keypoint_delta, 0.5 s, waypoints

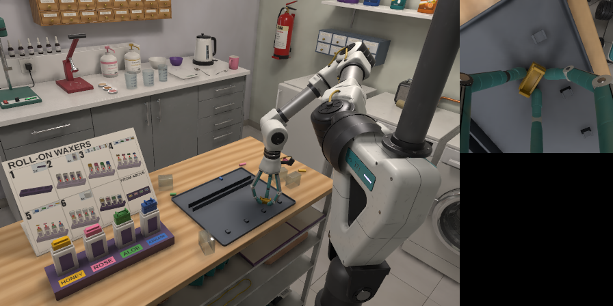R 184 793 1033, 0 100 0, -28 0 -96, 26, tips 0 -22 200, 15 9 200, -16 10 199. Base. Camera 811, 3 49 87, 100 -6 0

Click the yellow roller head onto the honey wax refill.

R500500500494501479506501523t500511497i488492496m511493496 B500500500
